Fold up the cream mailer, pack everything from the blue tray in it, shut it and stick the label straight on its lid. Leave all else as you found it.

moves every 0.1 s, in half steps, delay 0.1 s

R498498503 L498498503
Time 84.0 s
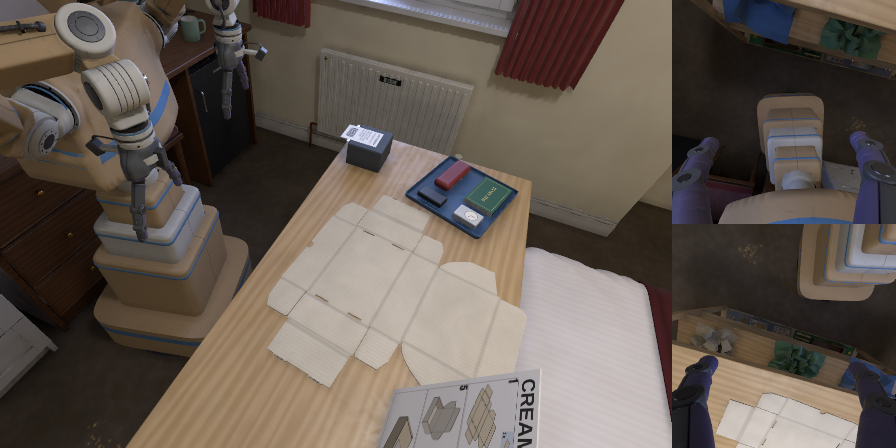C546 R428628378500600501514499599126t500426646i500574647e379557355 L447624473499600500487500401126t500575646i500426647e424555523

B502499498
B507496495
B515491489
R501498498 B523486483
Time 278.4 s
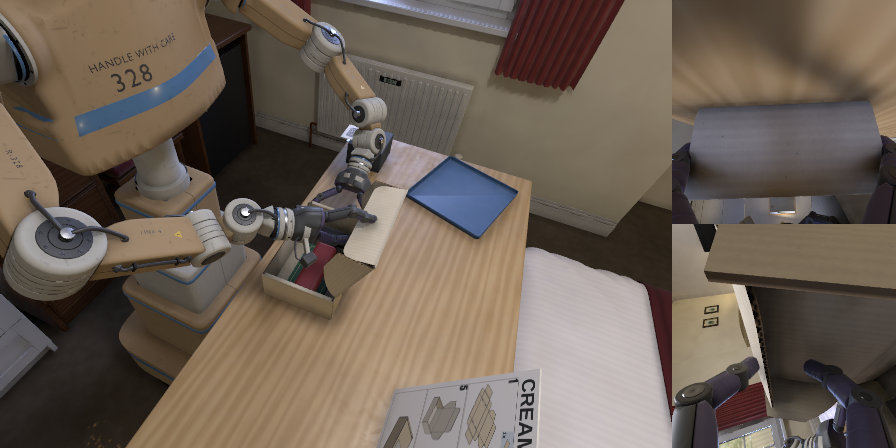C546 R525634376594526523471595512043t500468646i500527647e422594322 L514672411469557424593500462126t500589636i500413637e499596493

R443442526516498536500
R420414534519498545500
R423416529513500536500
R448420522513498534500t500499501e517410483
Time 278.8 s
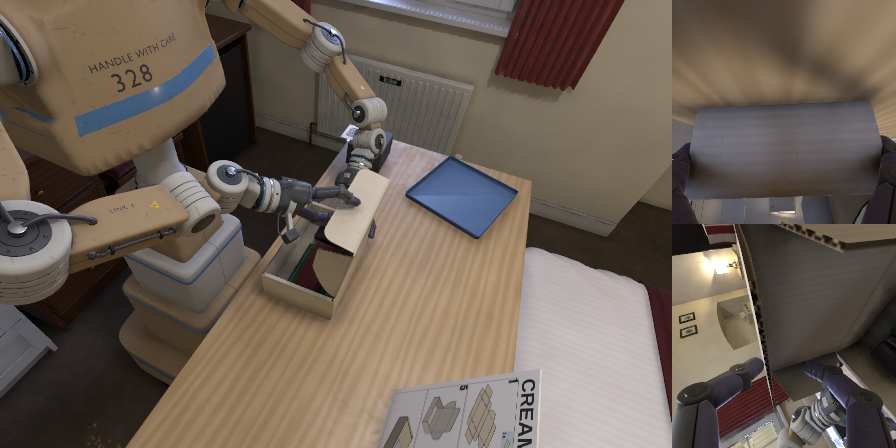C546 R513623380586543527451585521039t500472645i500528647e421584314 L514672411469557424593500462126t500589636i500413637e499596493

R477418508520496544500t500500501e531388498
R513428489525496552500e537390514 Lt500481509i500533511
R549448466523496553500
R568464455521496547500
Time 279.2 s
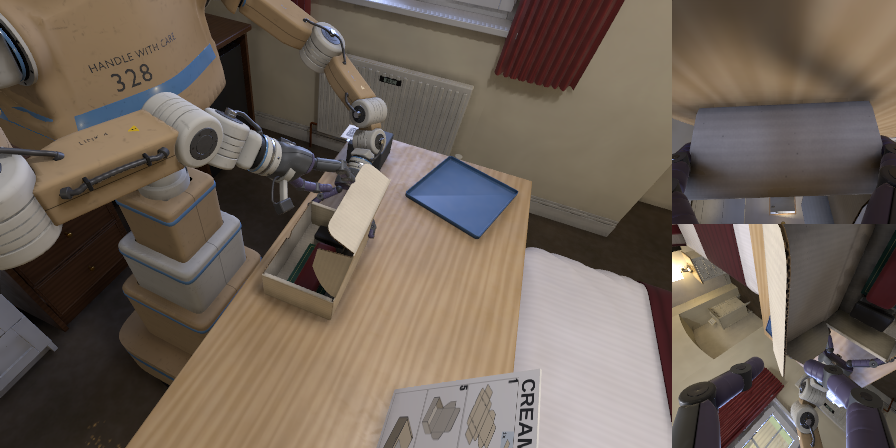C546 R513609380567564537426560531039t500472646i500528647e427561314 L514672411469557424593500462126t500589636i500414637e498596493

R571478452517498534500
R553490464511498523500
R525496481
hold
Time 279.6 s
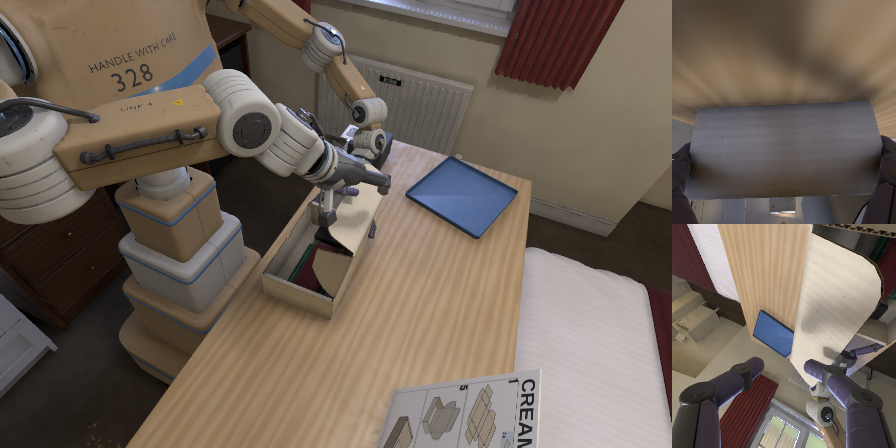C546 R524607373554571544416542534039t500472646i500528647e434556322 L514672411469557424593500462126t500589636i500414637e499596493

hold
R503514490 Lt500482509i500530511
R508528486500500497500 Lt500485508i500526511
R501532491 Lt500486507i500524510
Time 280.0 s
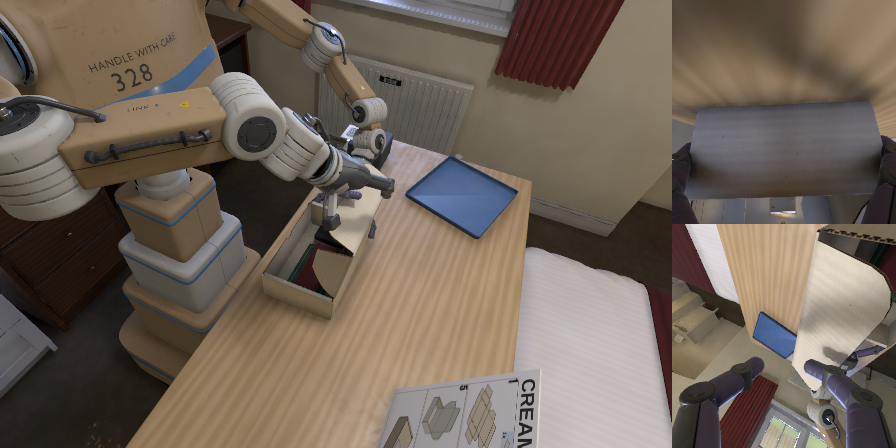C546 R525610371555571544416543534039t500472646i500528647e434557322 L514672411469557424592500462126t500589636i500413637e499596493

R489526502500500500500 Lt500488506i500521509
R469526512505500511500 Lt500489506i500519509
R456530518508500520500 Lt500490506i500518508
R467532511510500527500 Lt500491506i500517508
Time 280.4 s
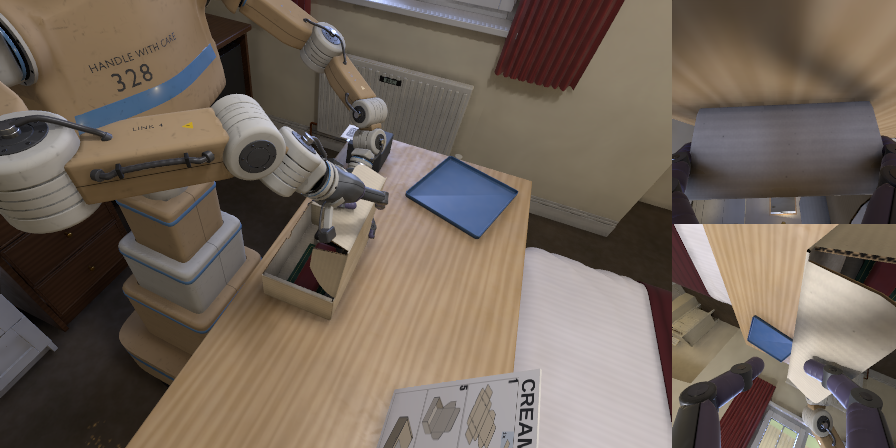C546 R521616373550573546414536535038t500472646i500527646e433560321 L514672411469557424592500462126t500590635i500413637e499596493

R487532505512500531500 Lt500491505i500516507
R494538501515500535500 Lt500491505i500514507
R487540505515500535500i500504501 Lt500492504i500512506
R465530515509500519500i500505502
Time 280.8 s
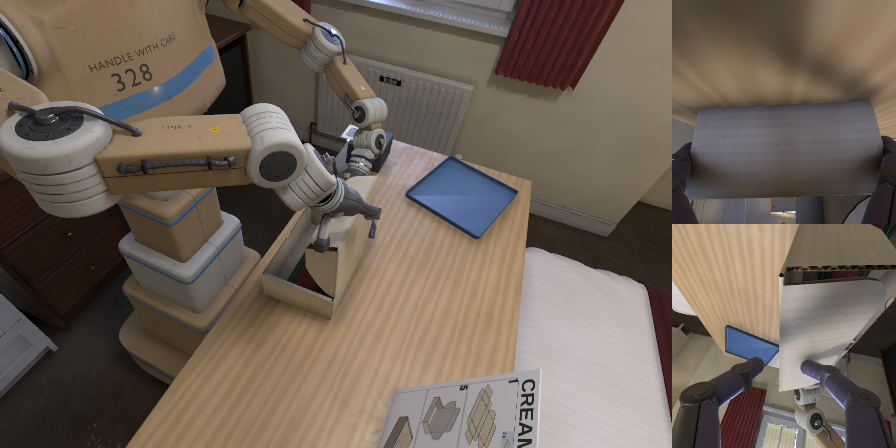C546 R518624374532578554408511538037t500472646i500525646e440561330 L514672411468557424592500462126t500590635i500413637e499596493

R445518522501500498500i500505502 Lt500492505
R434516524493500485500 Lt500491506i500514507
R440516526489500480500i500502500 Lt500490506i500516508
R463510518 Li500515507
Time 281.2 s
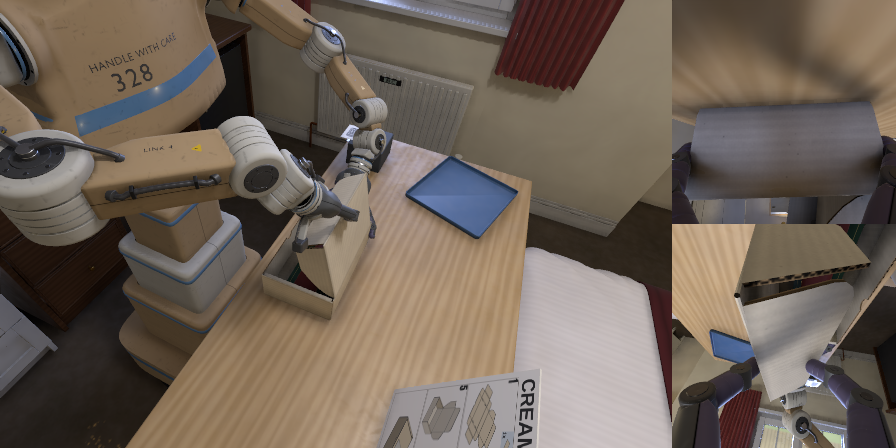C546 R507628379536578552409518538043t500471647i500530647e431567320 L514672411469557424592500462126t500591635i500413637e499596493

R484504508497500493500t500501499i500500499 Lt500492505i500513507
Ri500499499 Lt500493504i500511506
Rt500502499i500498500 Li500510505
R493502503500500497500t500504499i500495499 Lt500495503i500508504
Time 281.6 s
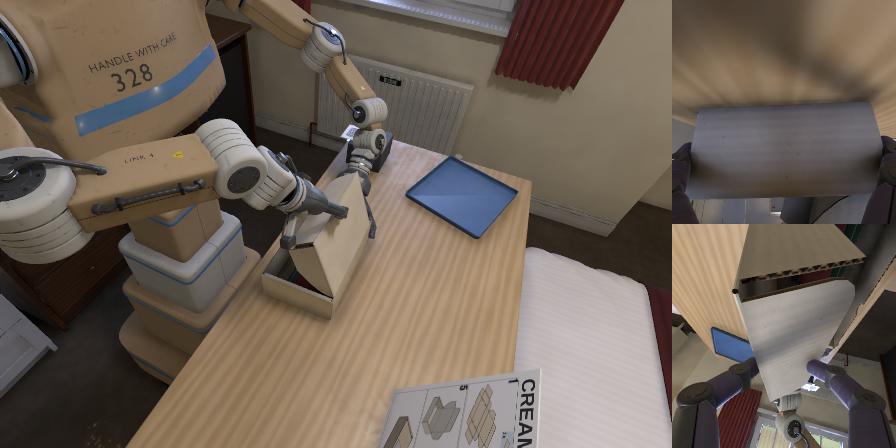C546 R506628380539577551410521538044t500470646i500530646e430569318 L514672411468557424592500462126t500590635i500412637e499596493

R471520509488500482500t500509498i500488497 Lt500499501i500503502
R450538519478502465500t500514497i500481495 Lt500501499i500499499
R441552522474502454500t500514497i500481495
R445556522476502451500t500509498i500488497
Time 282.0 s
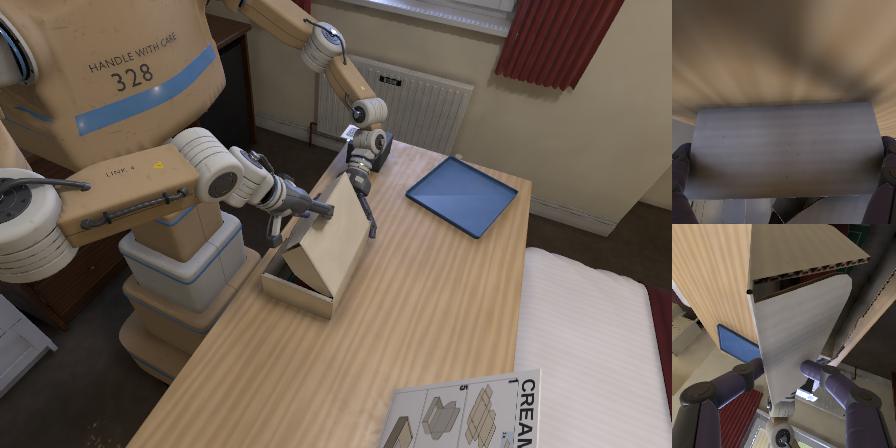C546 R498635383555573541416543534025t500478645i500520644e423576313 L514672411468557424592500462126t500593634i500410636e498596493

R452558520479502453500t500505499i500496500 Li500501501
R460558516483502458500t500501500i500500501e438590501
R471552509487502466500t500499501i500503502e447578509 Lt500499501
R479546505490502473500t500498501i500503501
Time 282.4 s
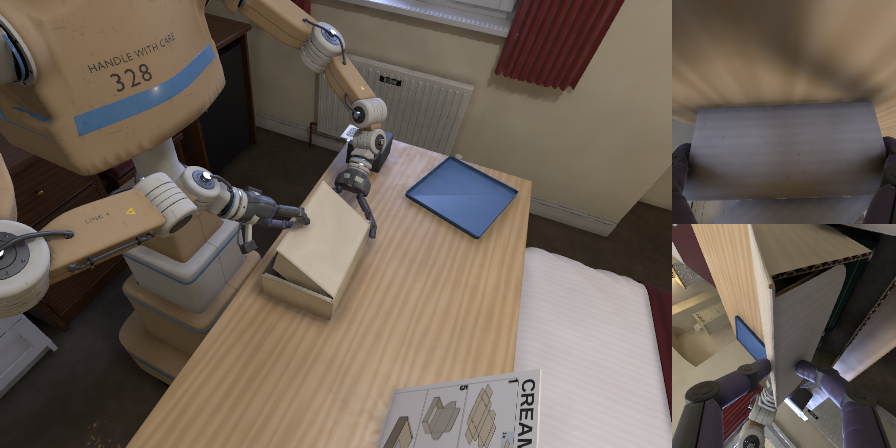C546 R491646386573560532432568527023t500480644i500520645e411593313 L514672411468557424592500462126t500593633i500410636e499596493

R486538502493502483500t500498501i500503501 Li500502501
R489530502499502494500i500502500
R490522503506500512500t500499500 Lt500498502i500502501
R490516503512500528500t500499500i500501500 Li500502501
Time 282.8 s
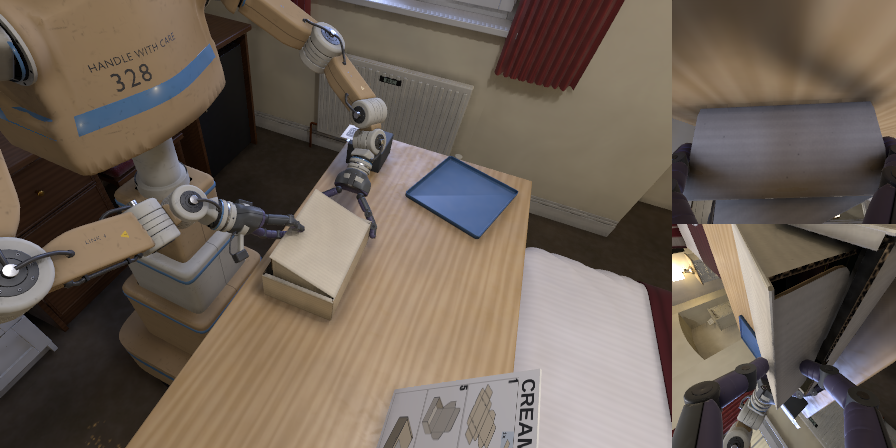C546 R488653387575558532435571527031t500477646i500524646e407599314 L514672411468557424592500462126t500593633i500411636e499596493

R489510505516500540500 Lt500497502
R488512504518500544500
R487516501516500543500t500495501i500503501
R487522501514500539500 Li500503502
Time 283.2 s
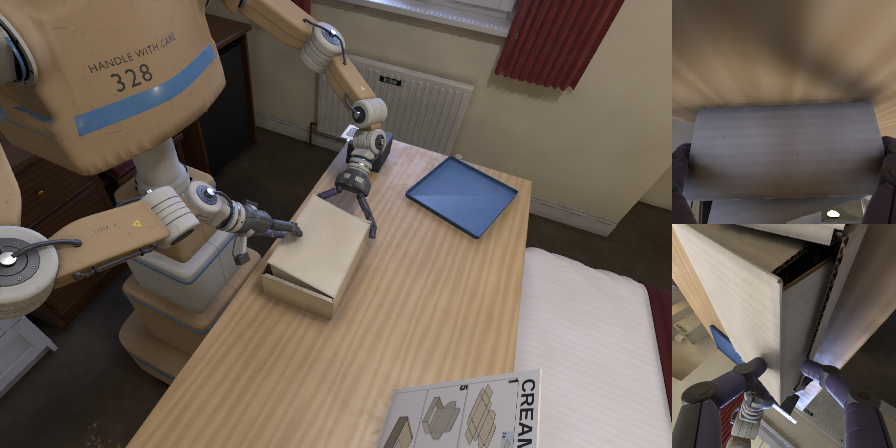C546 R486656388557572539418546534034t500474646i500525646e414592314 L514672411469557424592500462126t500592634i500410636e499596493

R490524500511500533500t500496500
R493524500510500524500 Li500504502
R497518500504500515500
R497514500501500508500 Lt500497502
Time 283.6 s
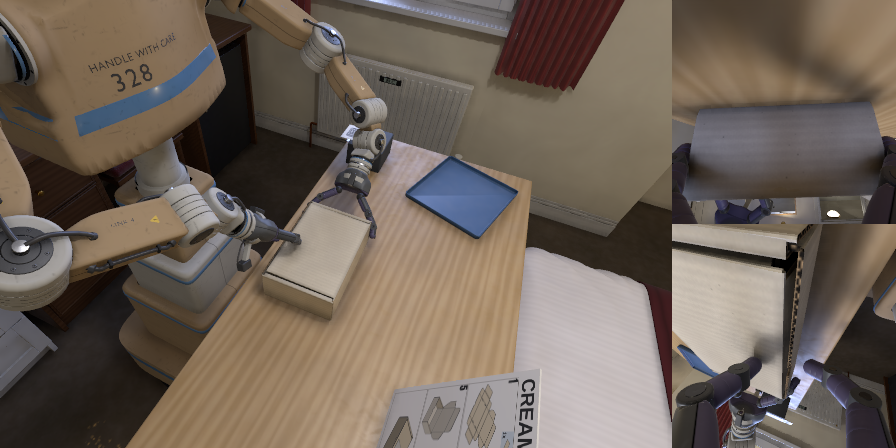C546 R484661388545578544412530537041t500469646i500527647e417591316 L514672411469557424592500462126t500592634i500410636e498596493

R498510503t500501500
R496510502t500502500 Li500504503
R497510500
R499510502t500503500
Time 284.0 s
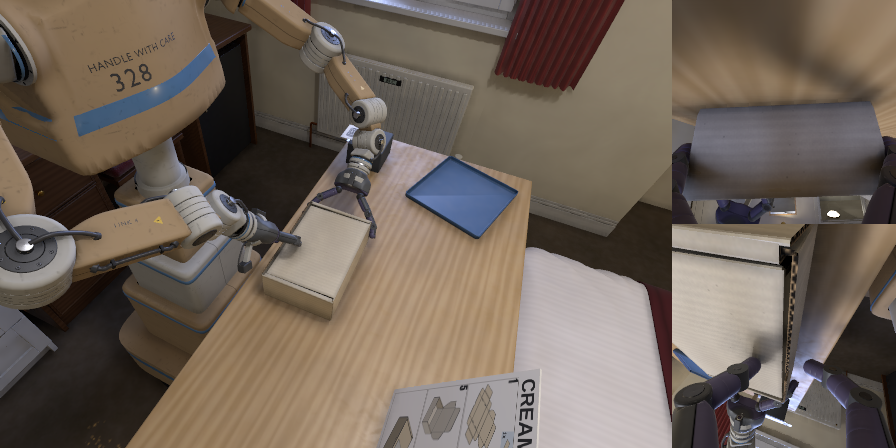C546 R485662388544578544412528537042t500469646i500527647e418591316 L514672411469557424592500462126t500592634i500411636e498596493

Rt500504501
Rt500504501
hold
R498510503t500504500
R498506503
R498502503t500504500
R498498503 Lt500496502i500505502
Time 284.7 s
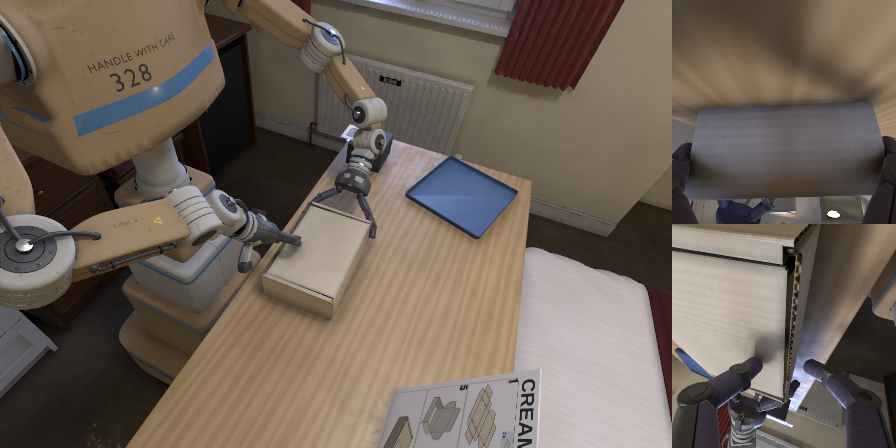C546 R485662388544578544412529538040t500471646i500527647e418591316 L514672411468557424592500462126t500592634i500411636e499596492

R498496503500498503500t500504500
R496492502
R497484500 L498494503i500505503
R497466498t500500499 L504486522
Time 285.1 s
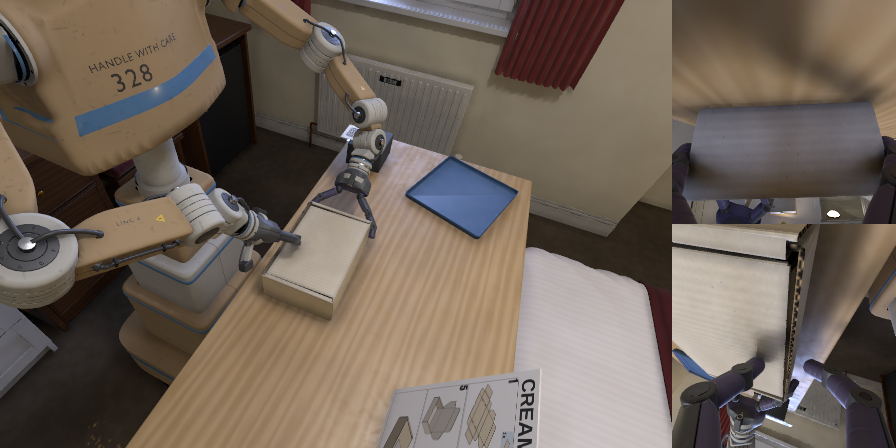C546 R485661388543579544411527537037t500474646i500527647e419590316 L514672411469557424592500462126t500591634i500411636e499596493

R497452493t500498500 L512474542t500498502
R505446476503504502500 L515460555
R514446453507508505500t500498500 L515452555t500501500i500501500
R519452425508510506500 L511450540t500502499i500495498
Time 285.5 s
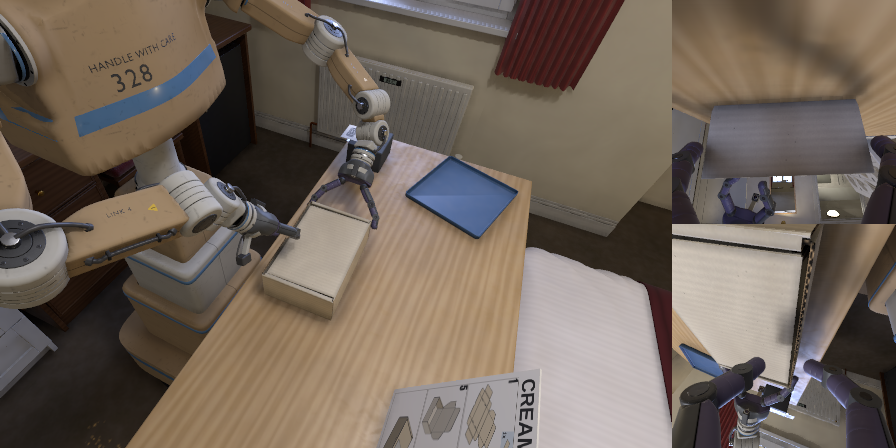C546 R485652385543579545412526539038t500473646i500527647e418584312 L517667419469557424593500462126t500589636i500415639e500592503

R520460409509512509500e478458469 L507456522t500503498i500493496
R520464406509512509500 L504460512
R520466409510514507500 L504462512
R517472417508512506500 L502462514i500498499
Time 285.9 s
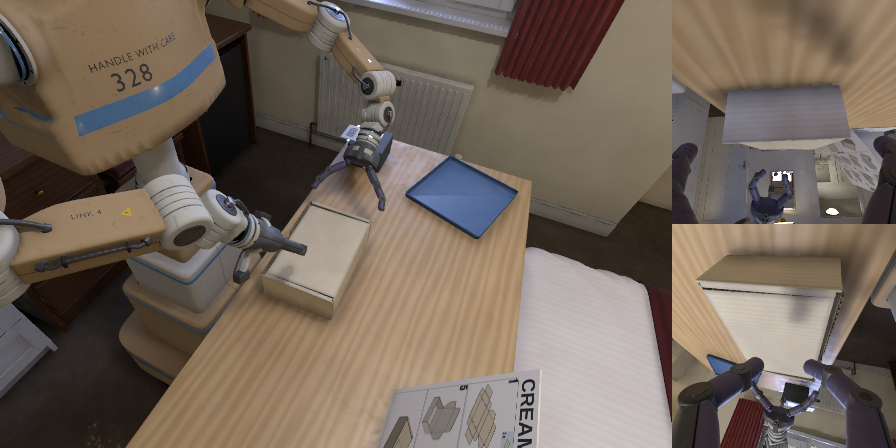C546 R490644366543578546414519548039t500472646i500527647e412577306 L519659424469557424593500462126t500592634i500409635e502588509

R514476432507510505500 L504464512
R507484459 L501476508
hold
R498498499 L497496500
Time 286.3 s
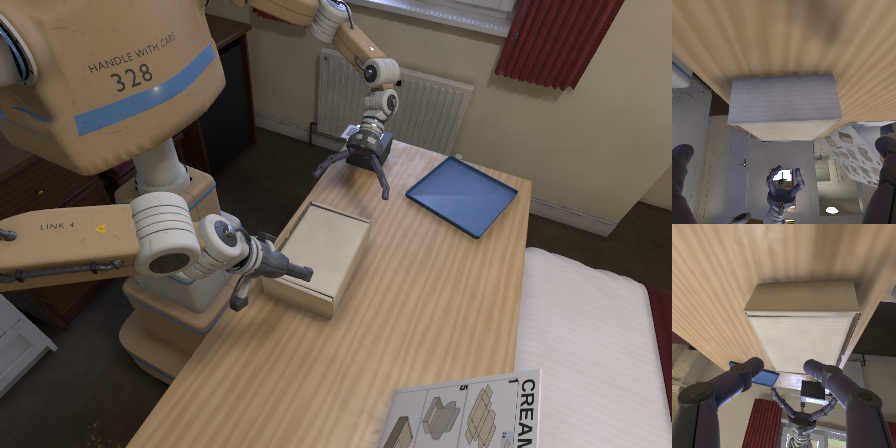C546 R493640354543577547417514554039t500472646i500527647e410574305 L520653426469557424592500462126t500592634i500408635e502585512

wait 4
R499498502
hold
hold
hold
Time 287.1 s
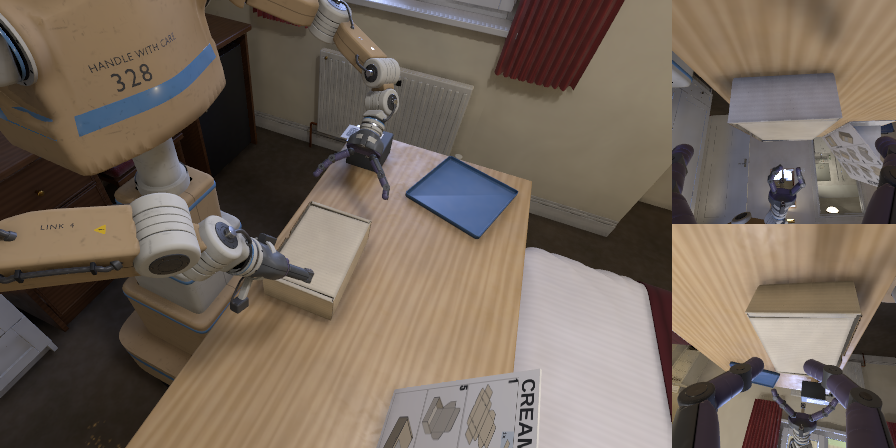C546 R493640355543577546417514553039t500472646i500527647e411574305 L520653426468557424592500462126t500592634i500408635e502585511

R497496500500502503500t500505500i500495500 L497492539497502480500t500489508i500512508
R498498499502504504500 L496488578494504459500
R497496500505506503500i500495500 L492484605491504447500t500489508i500513509e457472626
R496498502505506503500t500505500i500495500 L489482612490506444500t500489506i500511507
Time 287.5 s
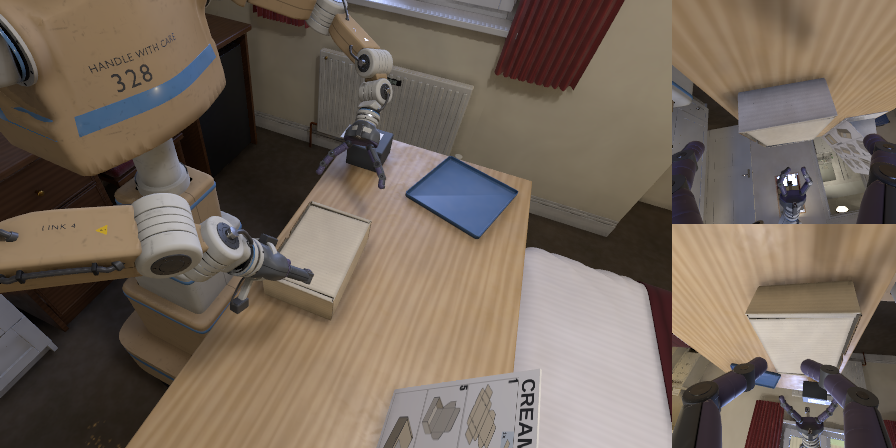C546 R493640354543578547418511556030t500476646i500523647e411574305 L520652439481561423589477460126t500582642i500418642e497582529

R496498502503506502500t500503499i500495498 L487482611489506446500t500490504i500511505
R497498500503506502500t500510497i500484495 L490482611491506447500t500491503i500513503
R497498498504506505500t500503500i500495499 L492484612491506447500t500494501i500512501
R497498498504504505500t500507498i500490497 L494488613491506447500t500496500i500512500
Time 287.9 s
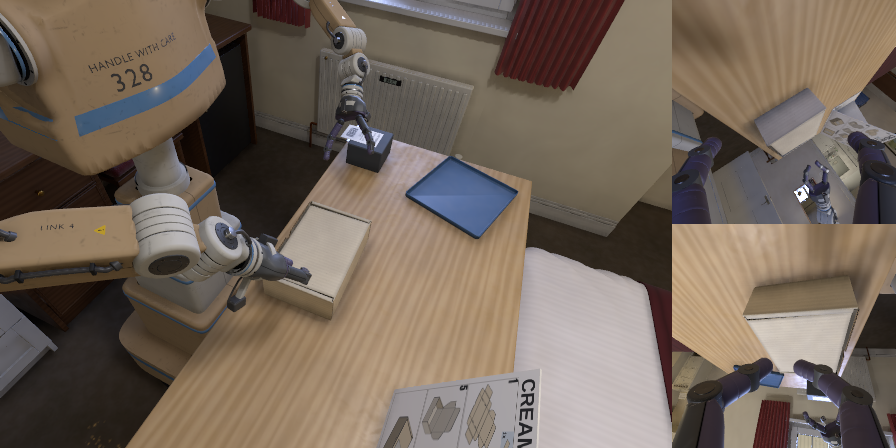C546 R493640354542577547420508560012t500484644i500512644e411575305 L519649462502559419571442459121t500570646i500433647e482573551

R496500499505504503500t500496502i500507503 L495490611490506451500t500495500i500511500
R496500499505506503500 L494490616492506453500t500491500i500511500
R497500498503506502500 L494492616492504455500t500490500i500511500
R497500498503506502500 L491498613491504457500t500491500i500511500
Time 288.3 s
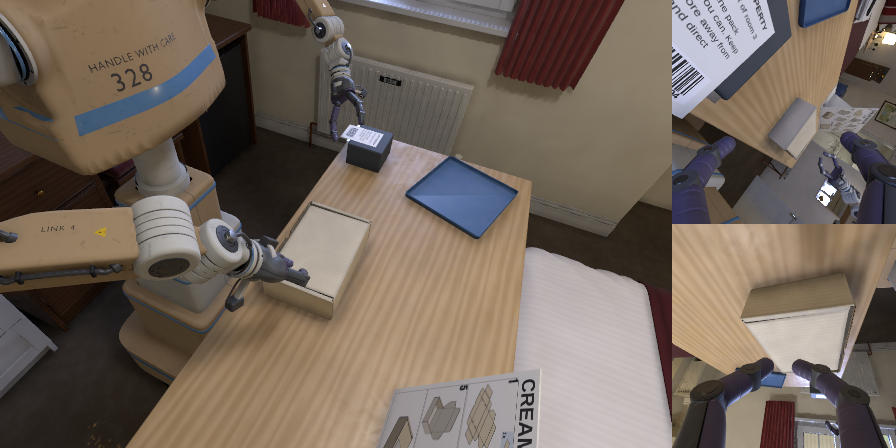C546 R493641354542577548422504562021t500481646i500518646e411575305 L519647486518552416546420460098t500561646i500446647e470565560

R497500498505506503500 L492502612492504460500t500493500i500511500
R496500499504506505500 L491506609493504461500t500493500i500511500
R496500499502506504500 L494508601494502464500t500492500i500512500
R497500498503504502500 L494508584494504471500t500492500i500512500
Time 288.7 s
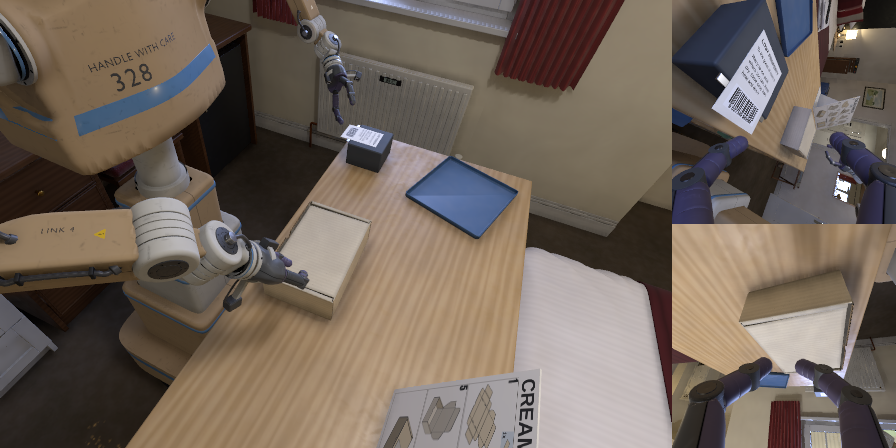C546 R492641354542577548425500566022t500480646i500519647e411576305 L519648508529542414521409463076t500552646i500459647e468566561

L491504547496504482500t500491500i500512500
R497498498502502501500 Lt500491500i500512500
Lt500491500i500512500
R496498499500500500500 Lt500490500i500506500
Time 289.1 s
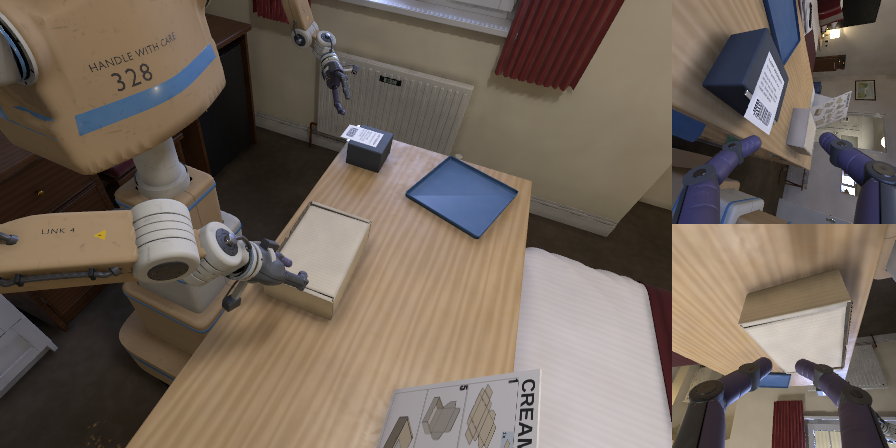C546 R492641354542577548426499567022t500480646i500519647e410576305 L519648514530538412513407464051t500541646i500473647e469572560

L498498499t500488500i500505500
Lt500488500
Lt500491500i500501500
R498496499 Lt500494498i500511497
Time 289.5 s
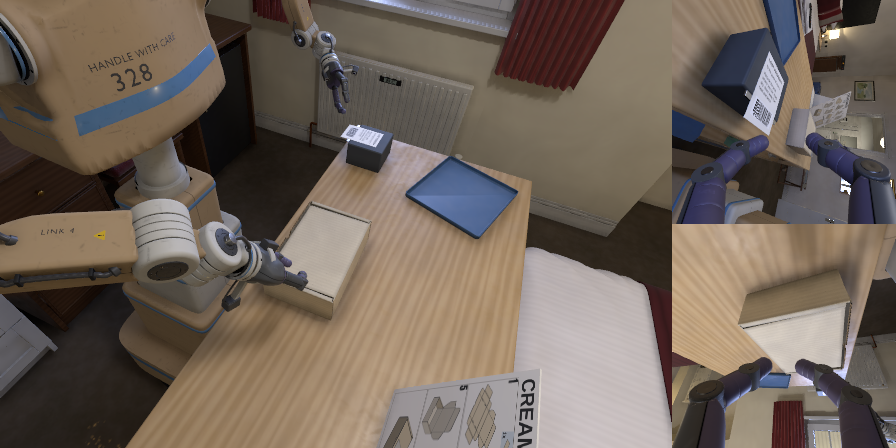C546 R492641354542577548426499567022t500480646i500519647e410576305 L519648514530538412513407465033t500527647i500478647e469572560

Lt500495500i500501500
L501502498498500499500t500493498i500509497
L501512498492500497500t500498500i500499500
L502518494488502496500i500496501
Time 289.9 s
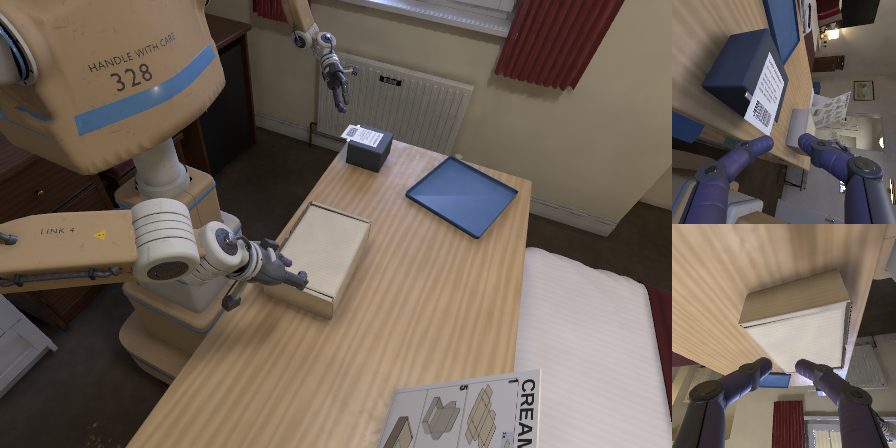C546 R492641354542577548426499567022t500480646i500519647e411576305 L519650514530536412512407467019t500520645i500484645e469577558

L500520493486502495500t500502501
L500518486485504494500i500496501
L500518490487502494500
L499530502489496495500
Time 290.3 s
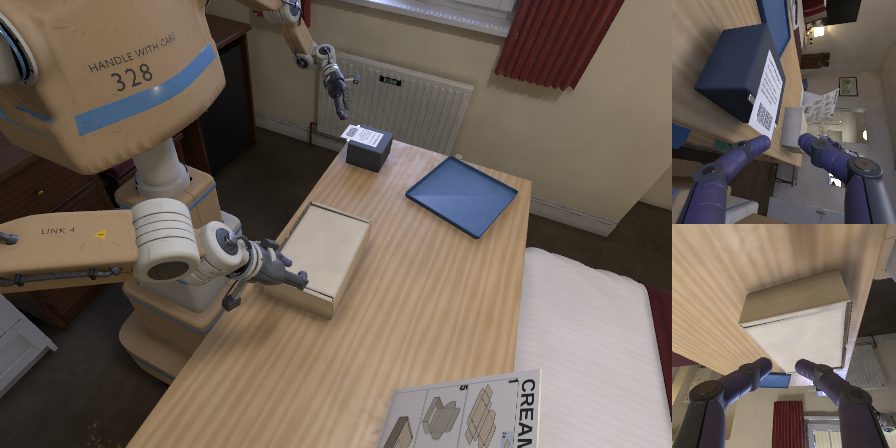C546 R492641354542577548426499567022t500480646i500519647e410576305 L520654512529526408508403475027t500522646i500479647e465598551

L500538503485496494500
L501542496480498493500
L504530481479500495500
L510514465488502496500
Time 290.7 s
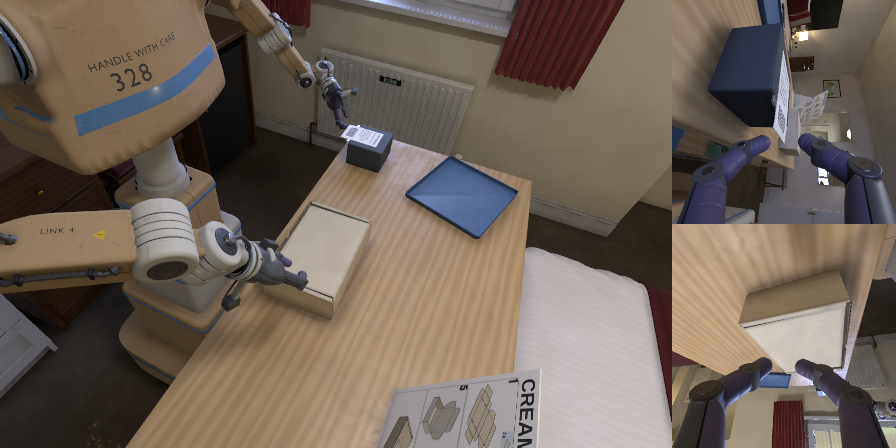C546 R492641354542577548426499567022t500480646i500519647e411576305 L521662512532513406505401488027t500522646i500479646e461612540

L514504459
L513500458501500498500
L509498467
L503496482
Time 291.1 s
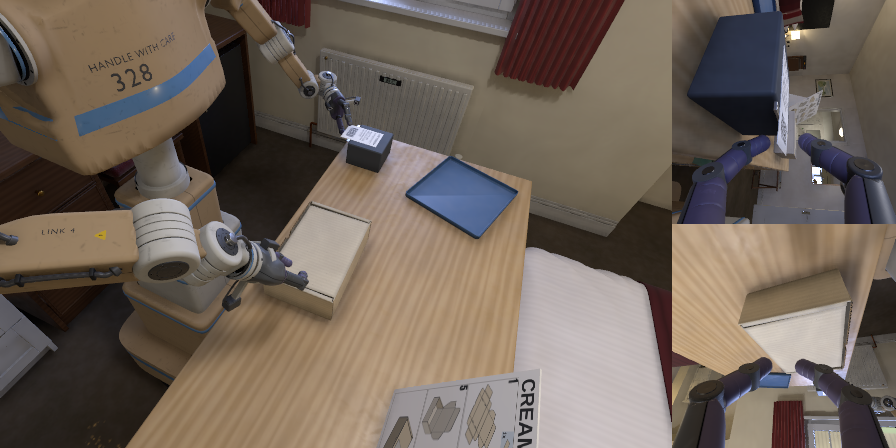C546 R492641354542577548426499567022t500480646i500519647e411576305 L523663504531511406504401490027t500522646i500479646e463614537

hold
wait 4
L498498499
hold
hold
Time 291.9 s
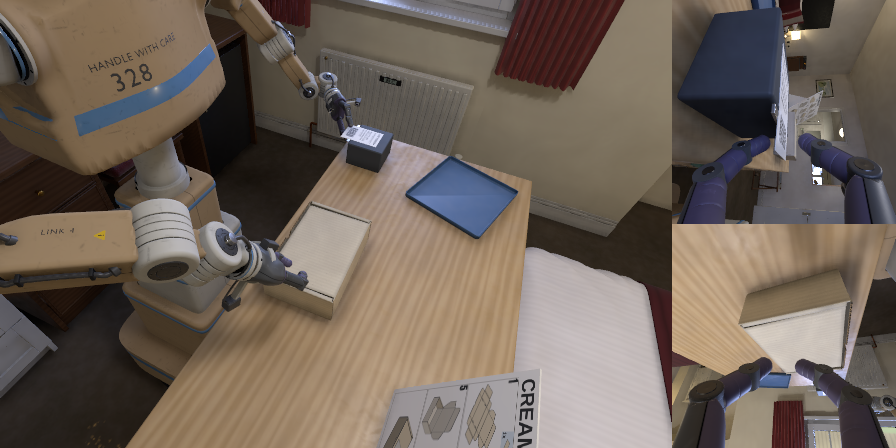C546 R492641354542577548426499567022t500480646i500519647e411576305 L524663503531511406504401490027t500522646i500479646e463614536

hold
Lt500495500i500505500
hold
Lt500495500
Lt500495500i500505500
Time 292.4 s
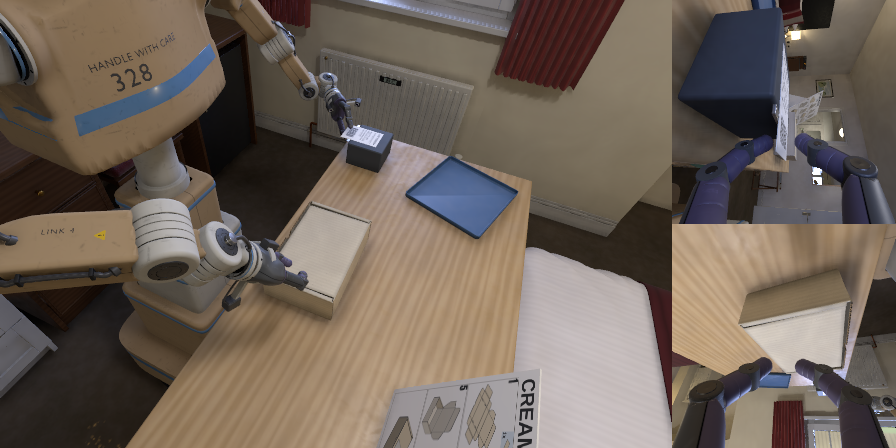C546 R492641354542577548426499567022t500480646i500519647e411576305 L524663503531511406504401490018t500518646i500483646e463614536

Lt500495500i500505500
Lt500495500i500505500
Lt500495500i500505500
Lt500495500i500505500
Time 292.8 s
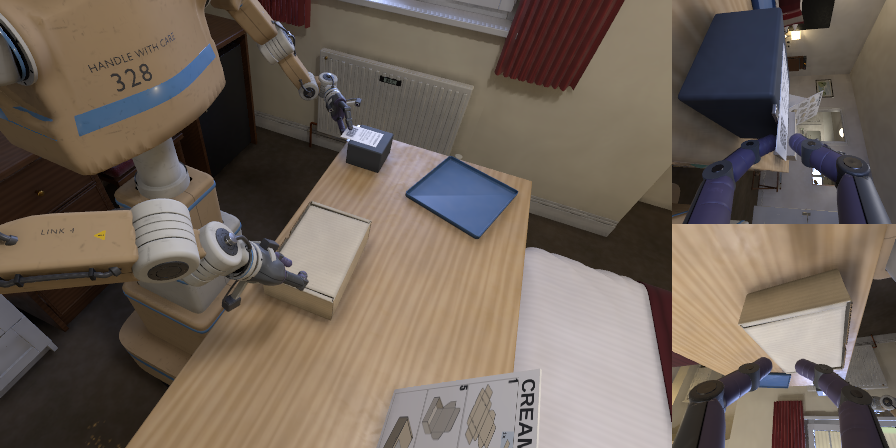C546 R492641354542577548426499567022t500480646i500519647e411576305 L524663503531511406504401490007t500512646i500488647e463614536

Lt500495500i500505500
Lt500495500i500505500
Lt500496500i500505500
Lt500497499i500505498
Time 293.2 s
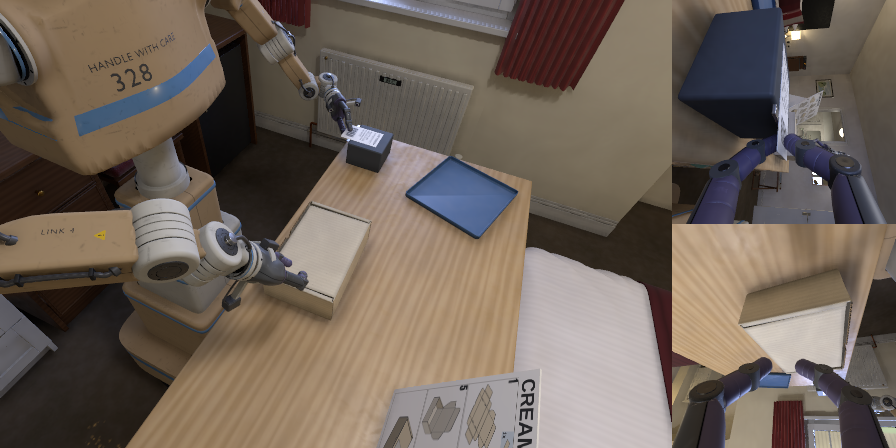C546 R492641354542577548426499567022t500480646i500519647e411576305 L524663503531511406504401490000t500507647i500492647e463614537

Lt500494496i500509495
Lt500492495i500513493
hold
L493494503t500492496
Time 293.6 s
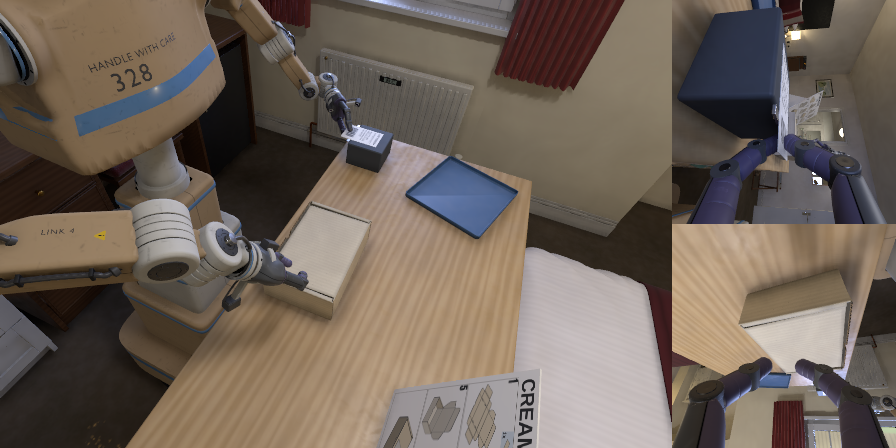C546 R492641354542577548426499567022t500480646i500519647e411576305 L524663503531511406504401490000t500506645i500493646e463614536

L484490506
L470482511t500492497
L454468516
L451454507e480456559
